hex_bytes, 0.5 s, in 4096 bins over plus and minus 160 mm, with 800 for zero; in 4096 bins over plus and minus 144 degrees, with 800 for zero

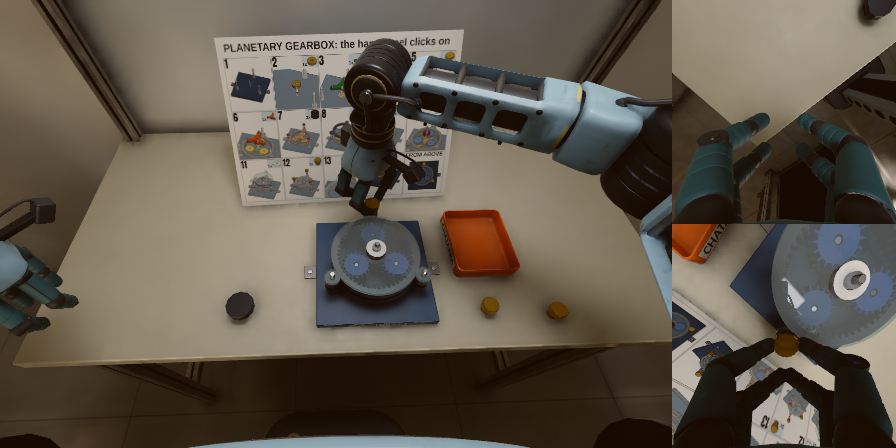R 50 444 362, 0 100 0, -68 0 -73, 19, tips 18 -15 130, 19 20 130, -19 6 128, -19 -3 128. L -374 404 156, 0 100 0, 77 0 -64, 28, tips 19 22 131, 19 -23 131, -19 -22 131, -19 21 131. Base. Head -1 56. Camera 538, 0 83 56, 100 0 0

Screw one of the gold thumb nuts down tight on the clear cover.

8137BB8018017FE8F1F72800800800800800800800800800800800800800800800800800800BF3800800800800800800800800800800800800800800800800800
